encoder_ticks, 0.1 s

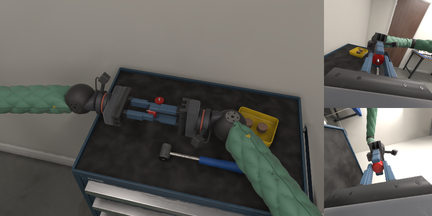R joints 64 65 -70 114 -12 51 1, 657 -176 164, -14 99 0, 0 0 100, 29. L joints 63 34 -71 119 -98 13 -11, 656 -166 164, 14 -99 0, -99 -14 0, 29. Torso joints 683. Camera 177 -386 817, 59 23 -77, 36 -93 0
2776,2789,1253,3344,1909,2632,2060,29,2762,2435,1238,3405,938,2194,1922,29,683

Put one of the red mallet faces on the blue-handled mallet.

2776,2789,1253,3344,1909,2632,2060,0,2763,2437,1237,3405,942,2194,1919,50,683
